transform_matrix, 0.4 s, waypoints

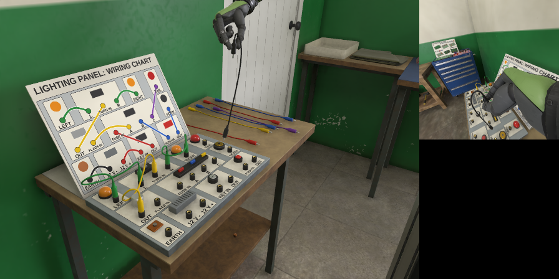R 398 -358 1153, -14 67 -73, 97 24 3, 1, tips 16 36 124, 16 58 126, 6 45 62, -10 43 55. Camera 488 514 1332, -3 -88 -47, -100 3 1
matrix: -0.193 0.971 -0.144 0.398 0.706 0.239 0.667 -0.358 0.682 0.027 -0.731 1.153; gripper: 0.001; thumb: 0.016 0.036 0.124; index: 0.016 0.058 0.126; middle: 0.006 0.045 0.062; ring: -0.010 0.043 0.055

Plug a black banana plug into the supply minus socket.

matrix: -0.180 0.970 -0.166 0.396 0.700 0.245 0.671 -0.359 0.691 0.005 -0.723 1.153; gripper: 0.000; thumb: 0.018 0.048 0.120; index: 0.018 0.044 0.121; middle: 0.006 0.045 0.063
